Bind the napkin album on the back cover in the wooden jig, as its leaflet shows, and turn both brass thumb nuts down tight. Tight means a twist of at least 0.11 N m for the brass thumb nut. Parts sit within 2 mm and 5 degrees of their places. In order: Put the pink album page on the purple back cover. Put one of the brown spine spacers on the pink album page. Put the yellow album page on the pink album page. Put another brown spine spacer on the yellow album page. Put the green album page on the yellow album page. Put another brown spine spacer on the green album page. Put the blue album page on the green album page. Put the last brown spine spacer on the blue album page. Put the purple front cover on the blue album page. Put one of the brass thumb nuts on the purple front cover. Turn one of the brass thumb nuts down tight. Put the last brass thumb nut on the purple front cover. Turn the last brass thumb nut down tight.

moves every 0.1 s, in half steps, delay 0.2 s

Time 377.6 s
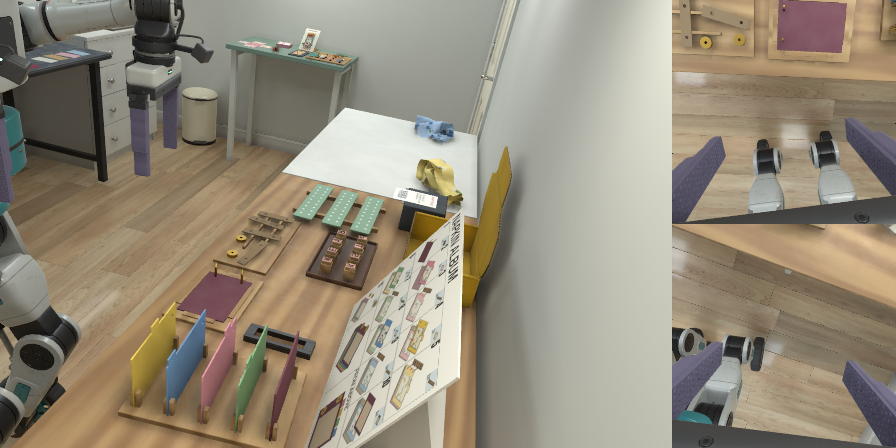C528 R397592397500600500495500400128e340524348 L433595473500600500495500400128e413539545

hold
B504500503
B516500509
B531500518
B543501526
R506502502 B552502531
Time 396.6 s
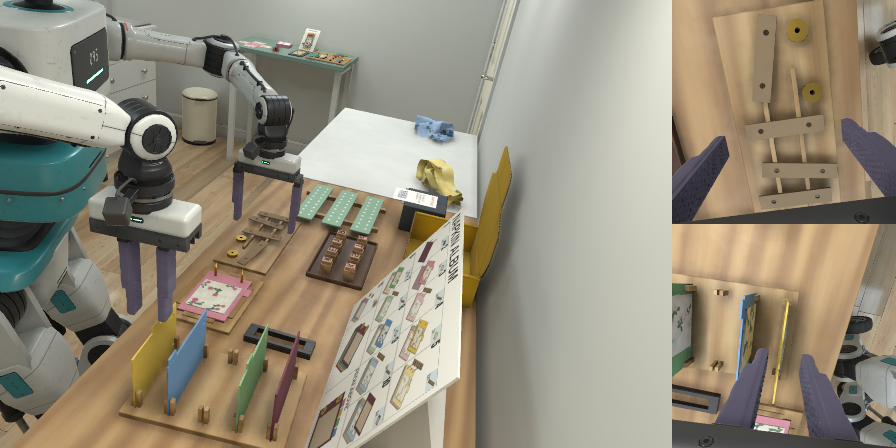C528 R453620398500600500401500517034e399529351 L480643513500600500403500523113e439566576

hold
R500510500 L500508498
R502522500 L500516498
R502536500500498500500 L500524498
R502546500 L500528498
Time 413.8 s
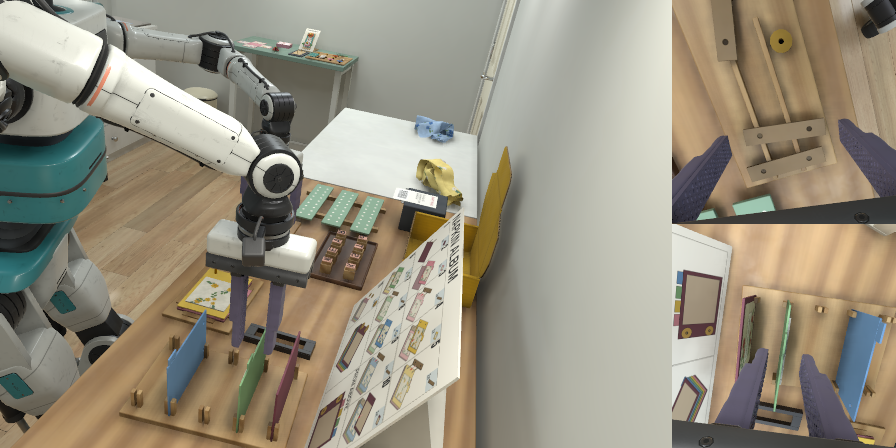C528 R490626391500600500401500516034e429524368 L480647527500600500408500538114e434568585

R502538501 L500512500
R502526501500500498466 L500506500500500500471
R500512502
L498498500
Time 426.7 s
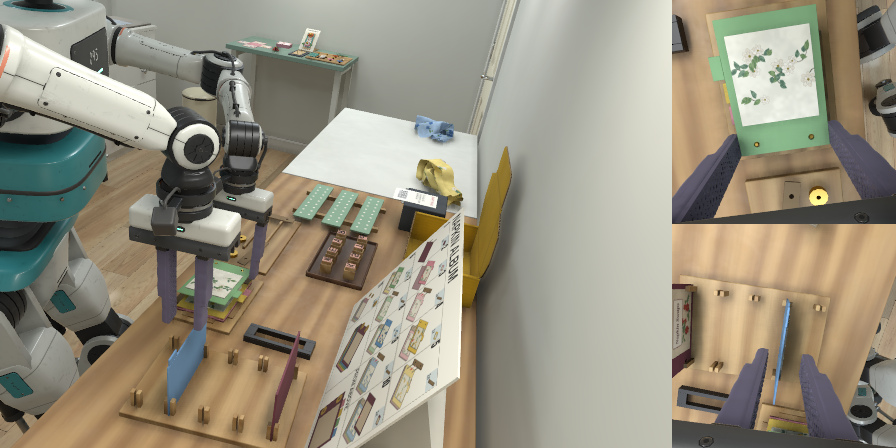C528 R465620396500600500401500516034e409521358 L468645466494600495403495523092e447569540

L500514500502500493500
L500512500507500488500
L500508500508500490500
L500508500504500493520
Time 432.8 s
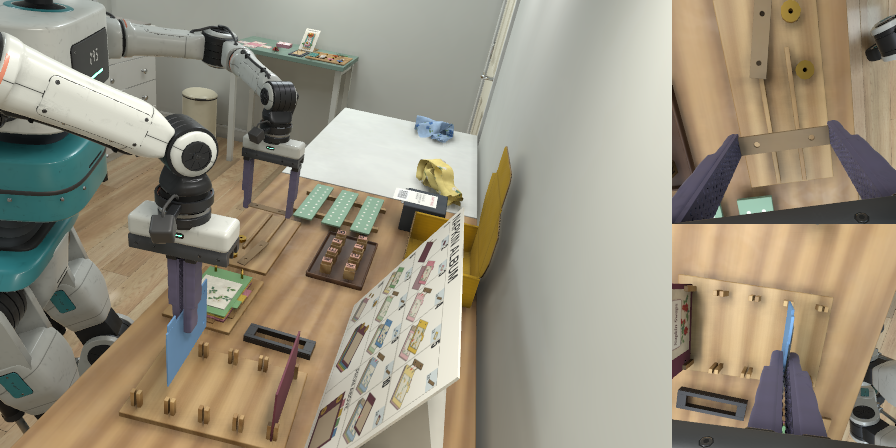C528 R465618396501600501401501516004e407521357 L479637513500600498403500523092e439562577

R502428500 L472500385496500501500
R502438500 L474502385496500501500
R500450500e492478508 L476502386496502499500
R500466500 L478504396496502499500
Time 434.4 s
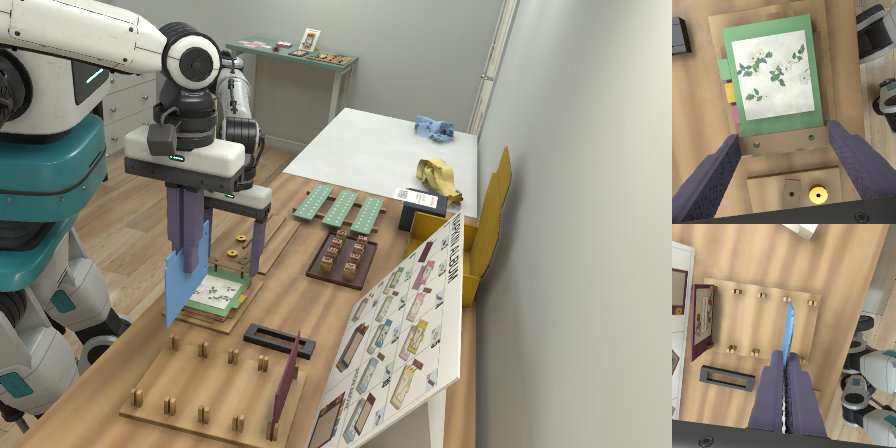C528 R465597396500600501401500516004e401515359 L468644466499600494403500524092e447569542

L502508500
hold
hold
hold
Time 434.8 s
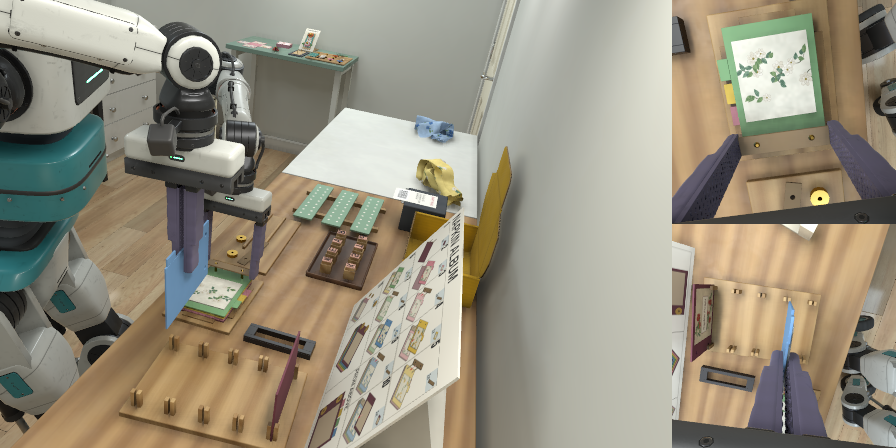C528 R465597396500600501401500516004e401515359 L469645466499600494403500524092e447569542

L500500502502500508500
L500502502503500514500
L500508500
L500514500502500500500
L500514500504500491500e501494496
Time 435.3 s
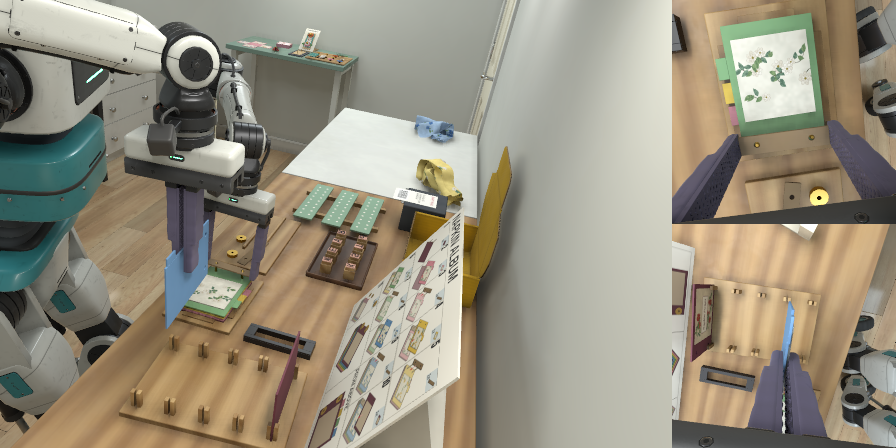C528 R465597396500600501401500516004e401515359 L469646466492600495403494524092e447570539

L500512500509500485520e501486489
L500512500
hold
L500510500500500502500
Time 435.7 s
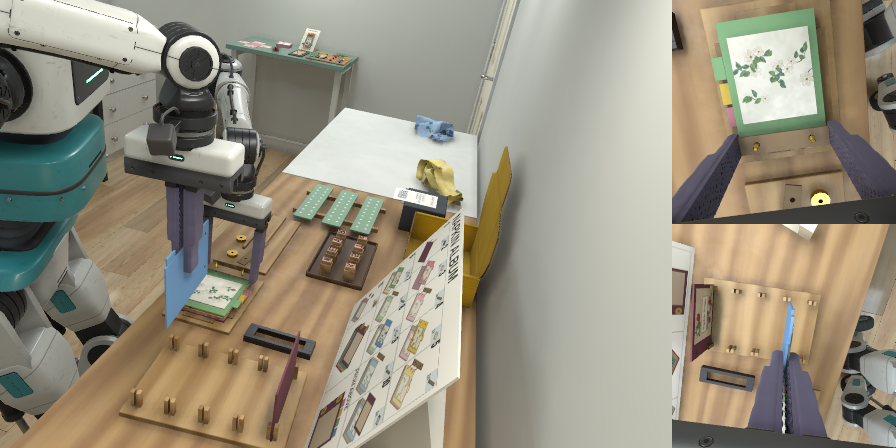C528 R465597396500600501401500516004e401515359 L469648466500600500403500524091e447569538

L502510500
hold
hold
hold
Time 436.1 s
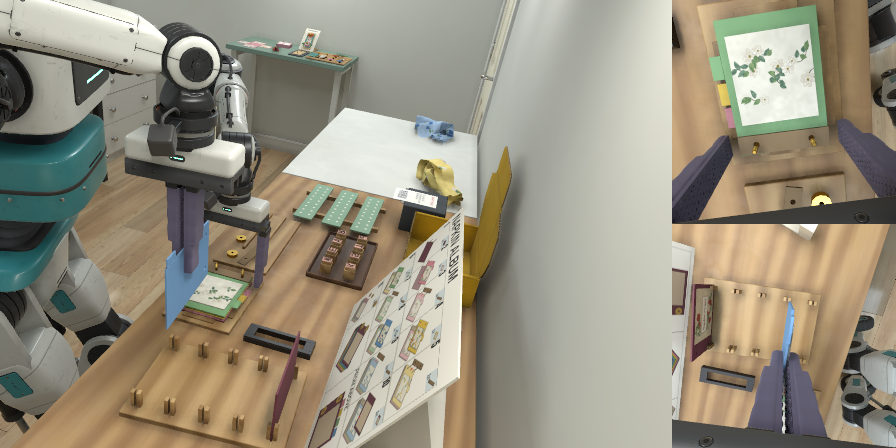C528 R466597396500600501401500516004e401515359 L469649466500600500403500523112e447569537

hold
R501502504501502504500 L500484500
R499504511504506509500 L500464500
R497508519509510518500 L500438500499502496500
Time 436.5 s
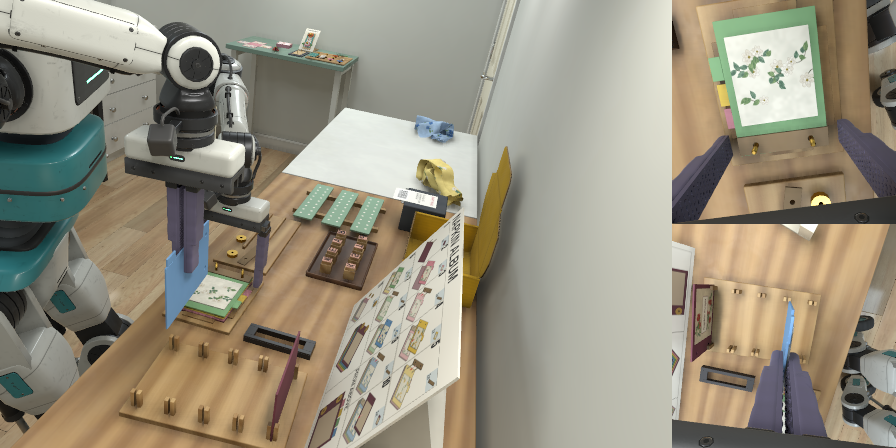C528 R465597396499600501401499517004e402515359 L468648466500600500403500523112e447569537

R497512528513514526500 L499414494498506492504
R496514540517520535500 L497402478492514483500
R496514548521526544500 L492398461485522475500e499438515
R496514557525530550500 L491394449482530467500
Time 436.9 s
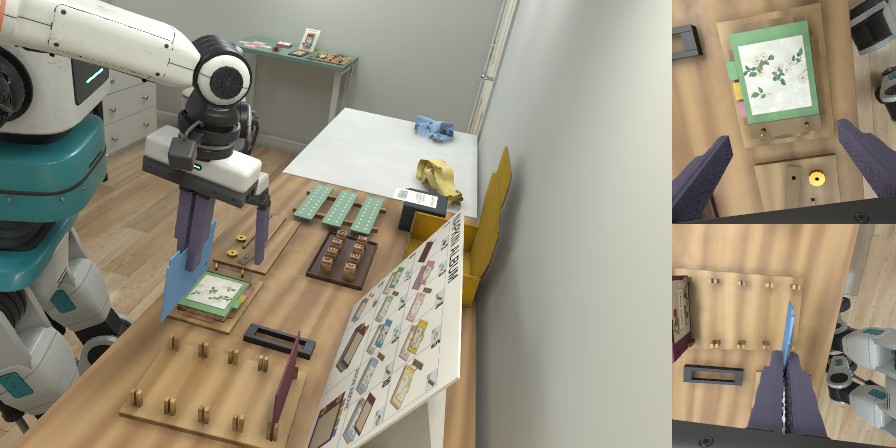C528 R465599402480597511406478526004e413514364 L468630464507600496405508529112e448560540

R492514560525532551500 L489394441480534462500
R494514559525532551500 L489396439480534460500
R497512554522528546500 L489404439480532462500
R498508544517524537500 L500436442484528467500
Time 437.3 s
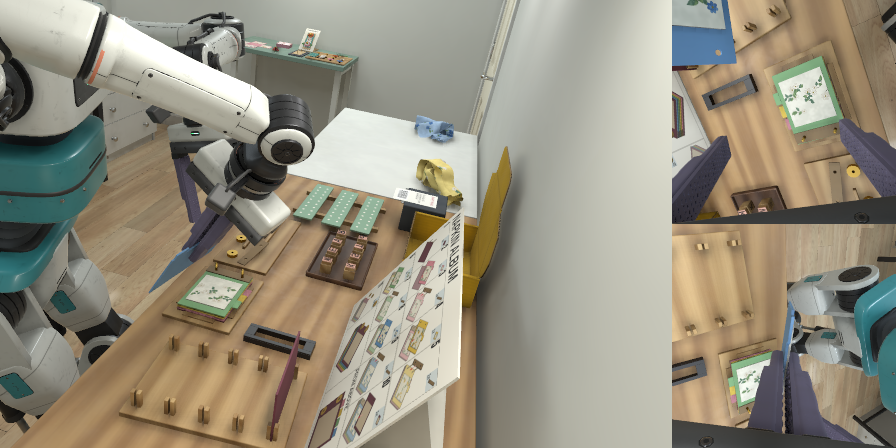C528 R464602415450578537431438538004e431522370 L466606452532592477421539547116e447547542

R500506535515518529500 L510470448486522477500
R501504522511512520500 L514500464493512487500
R501504514505508511500 L515518478497504495500
R500502506501504506500 L510516489
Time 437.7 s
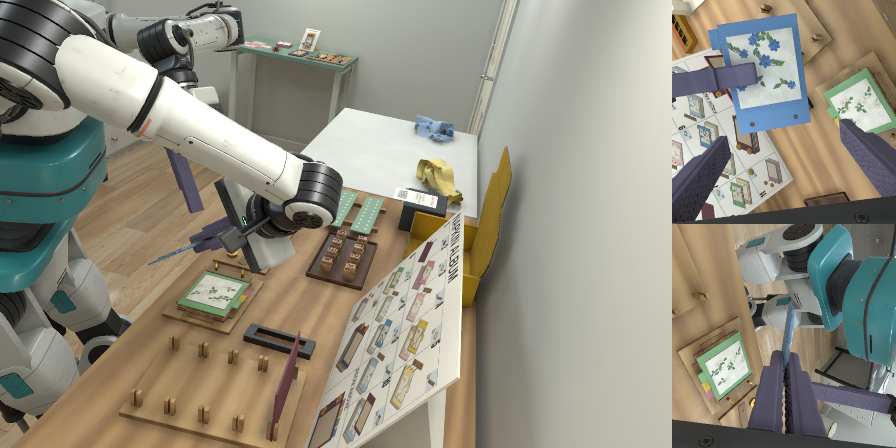C528 R464604423439560552454420538004e439530373 L467598441543582463438557554116e447545541

R499500502
hold
hold
hold
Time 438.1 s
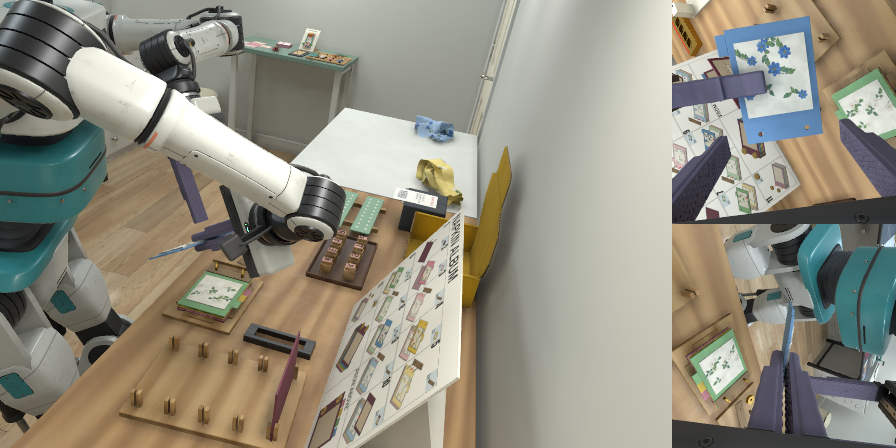C528 R464604424439558554456418538004e440531374 L468600440544581462439558554116e447546540

hold
L503508497
L509516494
L514524490
L518528489500498500500
L514526490
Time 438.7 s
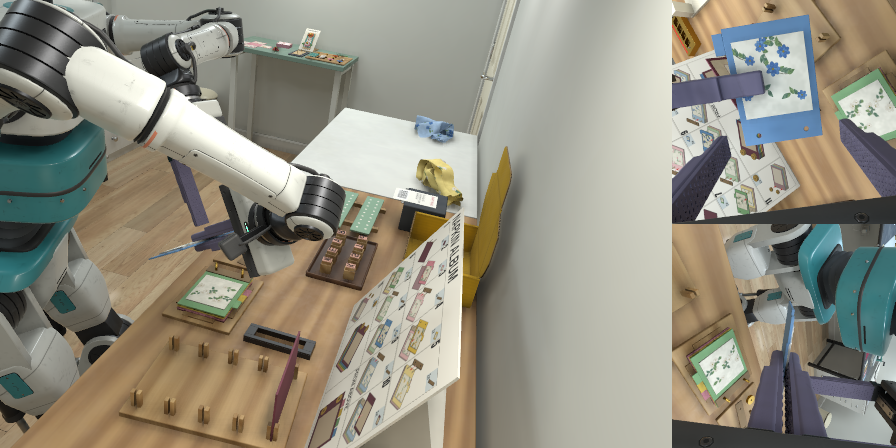C528 R464604424439558554456419538004e440531373 L470603439544581462439558554116e447548539

L510520491498500500469
L507508494
L502500500
hold
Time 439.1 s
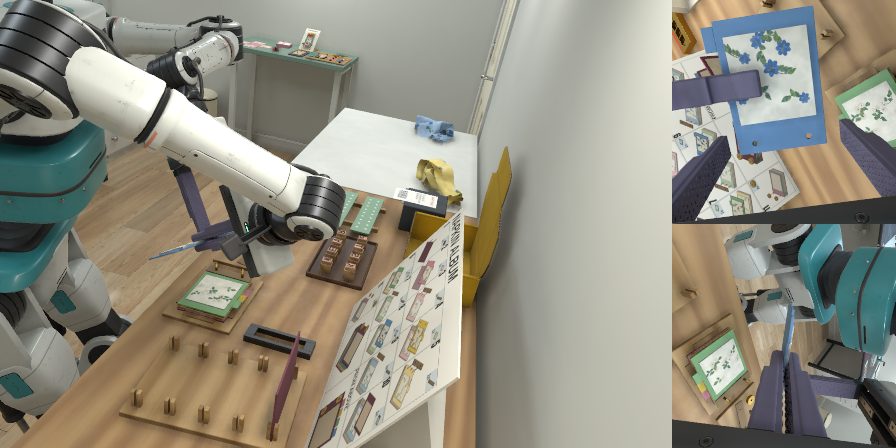C528 R464604424439558554456419538004e440531373 L472608436544581462438558553116e447551538

hold
hold
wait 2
R502500500500500500530 L500500502502500501504
hold
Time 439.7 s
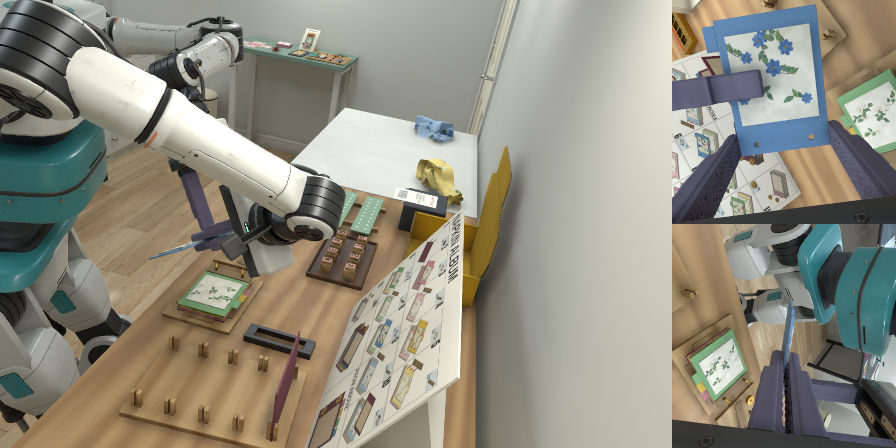C528 R464604424439558554456418538004e440531374 L472607436544581461438558553091e447551538

L500500500500500500500
hold
hold
L500500500
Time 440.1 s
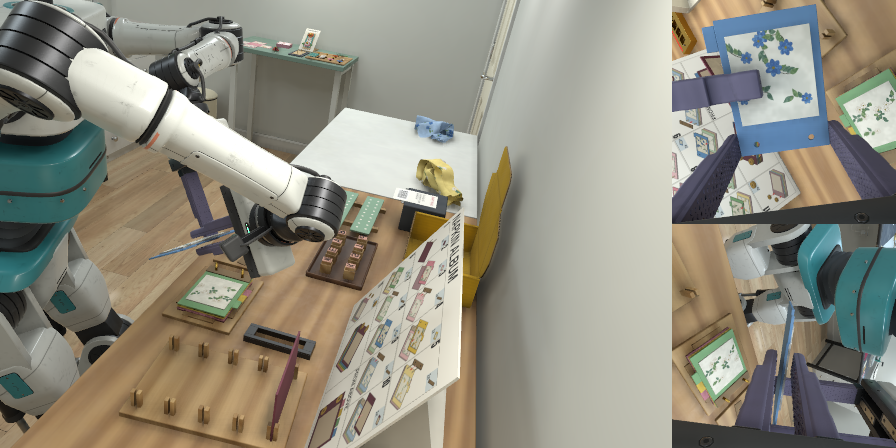C528 R464604424439558554456418538034e440531374 L472607437544581462438558553092e447551537

R501498498 L497504505
R505494495 L489510513500498502500
R512488491 L485520524504494507500e500498510
R521480485 L486532536508488517500
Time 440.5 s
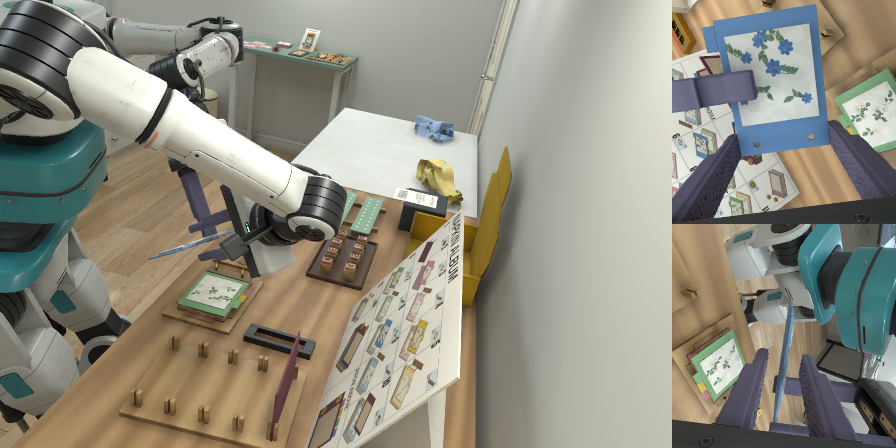C528 R464604423439558554456418538034e440531374 L472608438543582462438558553092e447551538

R529476476500500498500 L493540547511480526500
R537476468499498494500 L497544556513474534500
R539484466495492489500 L497544563516472539500
R535496467492488483500 L496544567516470541500
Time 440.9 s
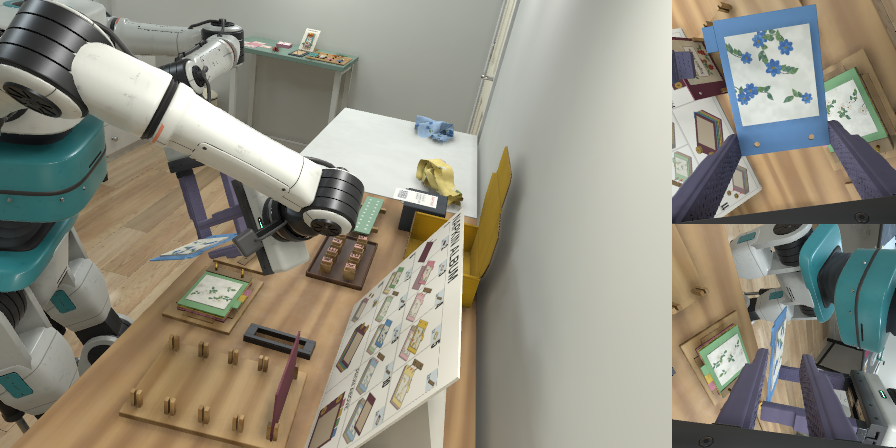C528 R471599418440560553454420538034e442531376 L470617448532591474421541546092e448554541

R531508468488486478500 L497546565516472539500
R533516467487484472500 L496550557514474533500
R539520466486482468500 L496556542511480526500
R544522460483480465500 L497564528508486517500
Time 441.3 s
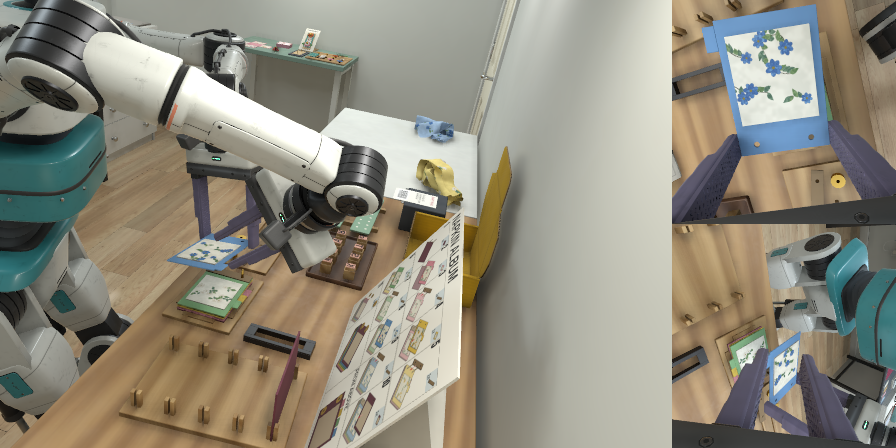C528 R478600411446573542438432538034e443529378 L469627462507599490405510530092e448559542

R547522457480478462500 L498560517504492509500e499526496
R547522457480478462500 L500544508
R548522459482478461500 L500526502500500500500
R546522462483478463500e476494479 L500518500
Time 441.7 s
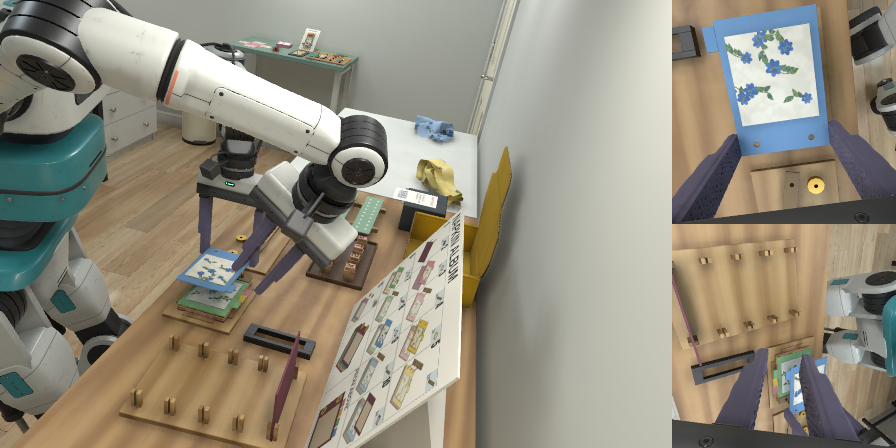C528 R488605401463590523416457534034e441524379 L468640466498600494403500524092e448566542

R543520465484480467500e478500477 L500512498
R538520470486484468500 L500508500
R533522475489486472500 L500506500
R528526479490488478500 L500506500
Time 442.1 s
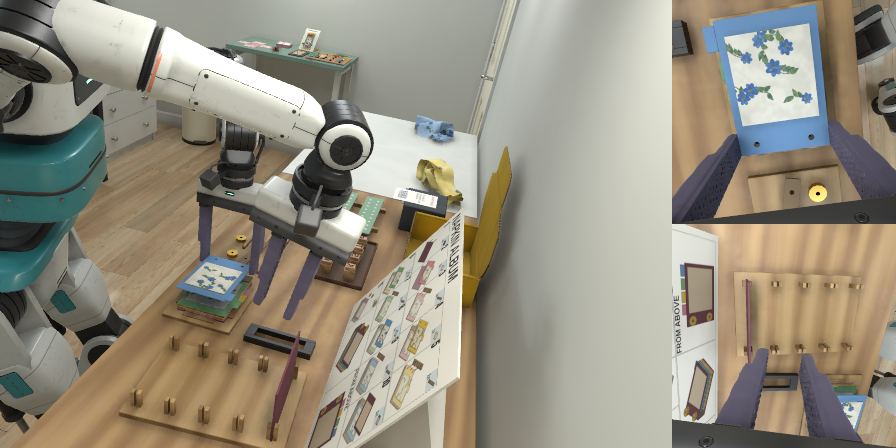C528 R498609394486599508404485524034e436523375 L468643466499600494403500524092e447567542

R522532482492490483500 L500504500
R514538488493494489500 L500504500
R507534494497496495500 L500506500
R503522497 L500508500
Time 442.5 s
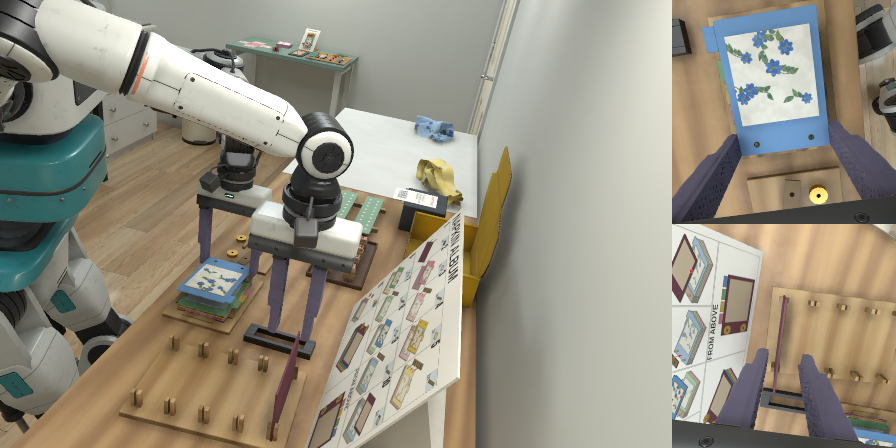C528 R503616390499600500401499517034e435523373 L468644466499600494403500524092e447568542

R500512500 L500510500
R500506500
L500500500
hold
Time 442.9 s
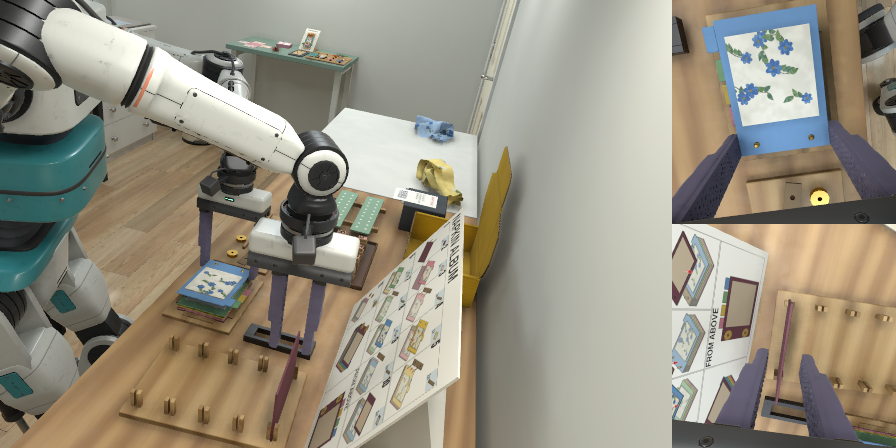C528 R503620389500600500401500516034e436524373 L468646466499600494403500524092e447569542

hold
L500500502501500506500
L501502504503500512500
L500508502502500510500
L500512502
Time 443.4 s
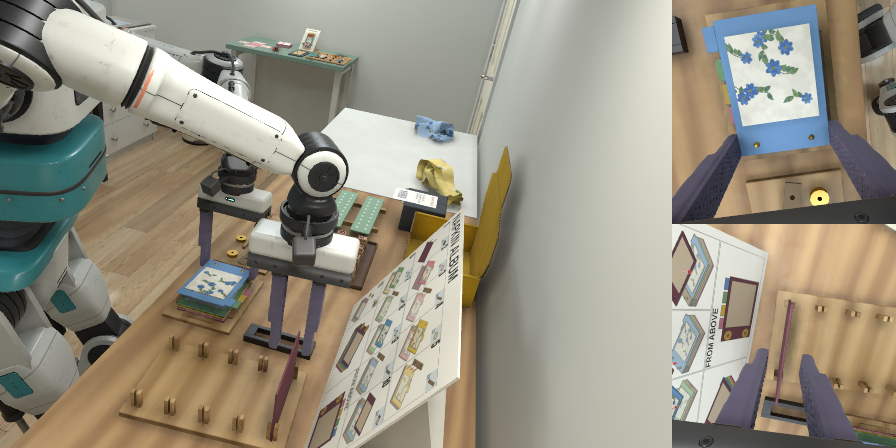C528 R503620389500600500401500516034e436524373 L469645466495600495403497524092e447570540

L500510500504500493500
R500500500 L500512500509500485520
L500510500508500490500
hold
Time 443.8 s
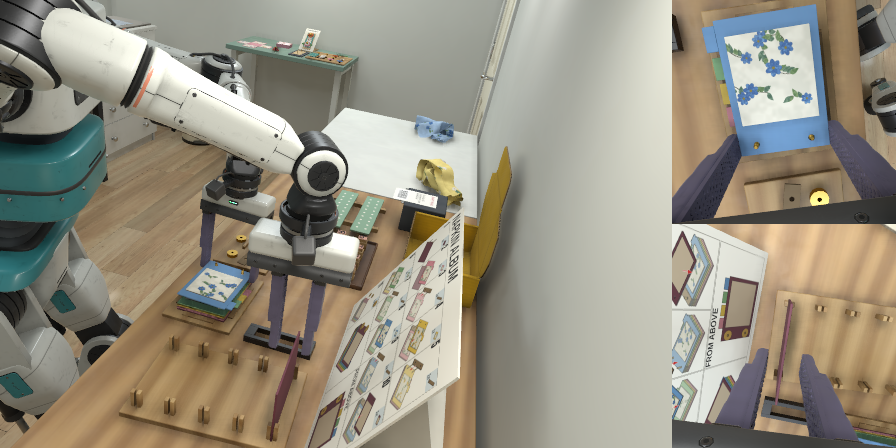C528 R503620389500600500401500516034e436524373 L469647466497600498403498524091e447569538

hold
hold
hold
hold
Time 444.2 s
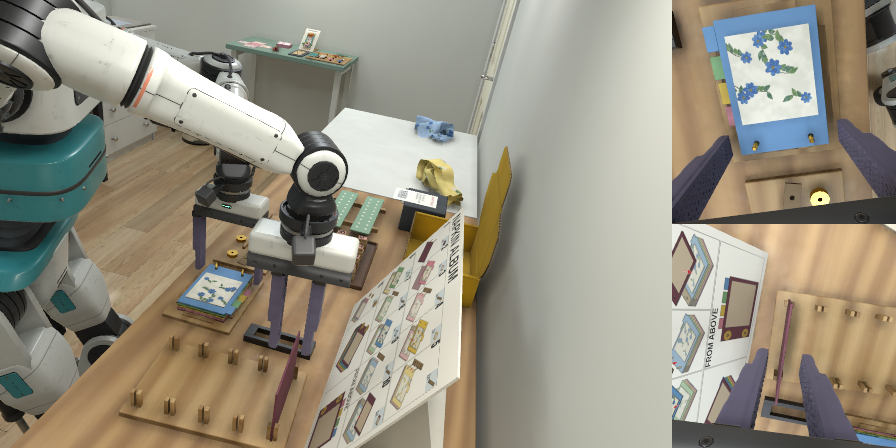C528 R503620389500600500401500516034e436524373 L469648467500600500403500524112e447569538

hold
hold
L500488500
L501474504
L503456514500492500500e504468516
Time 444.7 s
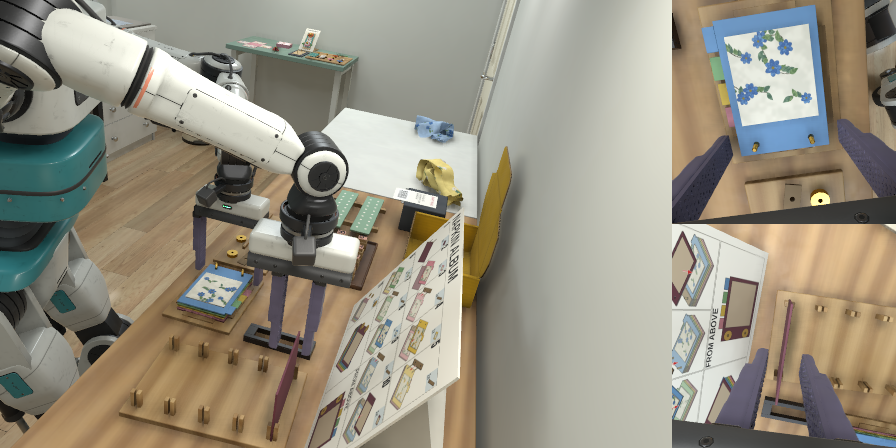C528 R503620389500600500401500516034e436524373 L469648466500600500403500524112e447569538

L507448527500482498494
L510462547501468498500
L510484564501454498500
L512496565501446498504
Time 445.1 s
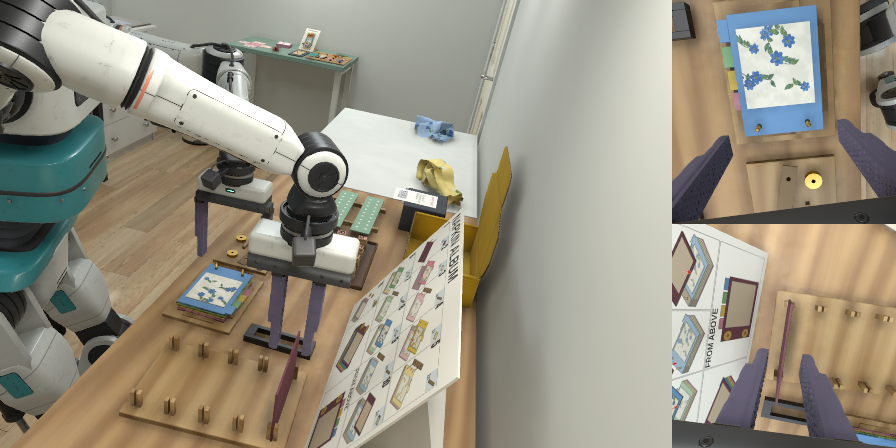C528 R503620389500600500401500516034e436525373 L470638471501600500401501514112e448563544

L514500556503442497500
L513502542503440497500
L514504532503438497500
L514506523503438497500e499498504
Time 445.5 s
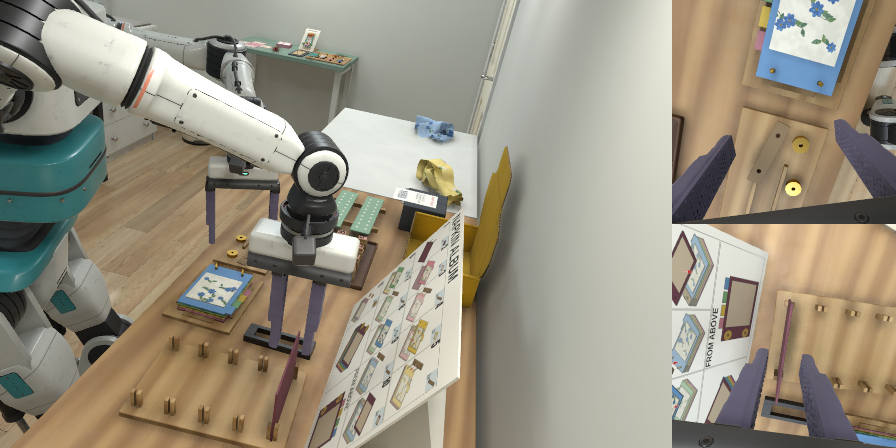C528 R503620389500600500401500516034e436525373 L472637484503600502404504472106e447562554

L513508519503440495500e499494504
L513506517501444496500
L510504516501448498500
L509508512501456498500
